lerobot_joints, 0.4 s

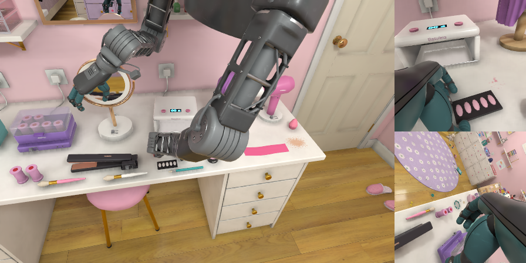R joints 6 23 -48 126 -21 -97 31, 397 -125 298, 6 -39 -92, 99 12 1, 60, tips 15 9 124, 24 84 125, 6 84 125, -10 40 66. L joints 33 11 -108 68 98 -40 -59, 117 -44 6, -43 14 -89, 32 95 0, 34, tips 15 -13 110, 16 -80 111, 6 -44 74, -10 -40 66. Torso joints 650. Base. Camera 438 561 730, -40 -63 -66, -86 51 4
{"right_j1.pos": 6.0, "right_j2.pos": 23.0, "right_j3.pos": -48.2, "right_j4.pos": 126.4, "right_j5.pos": -21.3, "right_j6.pos": -97.4, "right_j7.pos": 31.5, "right_grip.pos": 63, "right_thumb_x.pos": 15.0, "right_thumb_y.pos": 8.9, "right_thumb_z.pos": 124.2, "right_index_x.pos": 23.6, "right_index_y.pos": 84.1, "right_index_z.pos": 125.4, "right_middle_x.pos": 6.5, "right_middle_y.pos": 84.4, "right_middle_z.pos": 124.9, "right_ring_x.pos": -9.8, "right_ring_y.pos": 40.4, "right_ring_z.pos": 65.6, "left_j1.pos": 33.2, "left_j2.pos": 11.3, "left_j3.pos": -108.0, "left_j4.pos": 67.7, "left_j5.pos": 98.2, "left_j6.pos": -40.3, "left_j7.pos": -58.7, "left_grip.pos": 35, "left_thumb_x.pos": 15.1, "left_thumb_y.pos": -13.3, "left_thumb_z.pos": 109.6, "left_index_x.pos": 15.5, "left_index_y.pos": -80.3, "left_index_z.pos": 110.5, "left_middle_x.pos": 6.0, "left_middle_y.pos": -43.6, "left_middle_z.pos": 74.1, "left_ring_x.pos": -9.9, "left_ring_y.pos": -40.3, "left_ring_z.pos": 66.0, "t1.pos": 650.4, "forward.pos": 0.0, "left.pos": 0.0, "turn_left.pos": 0.0}

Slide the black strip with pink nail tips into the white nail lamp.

{"right_j1.pos": 6.0, "right_j2.pos": 23.0, "right_j3.pos": -48.2, "right_j4.pos": 126.4, "right_j5.pos": -21.3, "right_j6.pos": -97.4, "right_j7.pos": 31.5, "right_grip.pos": 63, "right_thumb_x.pos": 14.2, "right_thumb_y.pos": 8.1, "right_thumb_z.pos": 124.0, "right_index_x.pos": 23.6, "right_index_y.pos": 84.3, "right_index_z.pos": 125.4, "right_middle_x.pos": 6.4, "right_middle_y.pos": 83.9, "right_middle_z.pos": 124.6, "right_ring_x.pos": -9.8, "right_ring_y.pos": 40.4, "right_ring_z.pos": 65.7, "left_j1.pos": 32.2, "left_j2.pos": 10.7, "left_j3.pos": -107.4, "left_j4.pos": 65.5, "left_j5.pos": 98.8, "left_j6.pos": -40.6, "left_j7.pos": -60.6, "left_grip.pos": 35, "left_thumb_x.pos": 15.3, "left_thumb_y.pos": -13.2, "left_thumb_z.pos": 109.6, "left_index_x.pos": 15.5, "left_index_y.pos": -80.4, "left_index_z.pos": 110.5, "left_middle_x.pos": 6.0, "left_middle_y.pos": -43.6, "left_middle_z.pos": 74.8, "left_ring_x.pos": -9.9, "left_ring_y.pos": -40.2, "left_ring_z.pos": 66.7, "t1.pos": 650.3, "forward.pos": -0.2, "left.pos": 0.1, "turn_left.pos": 0.0}
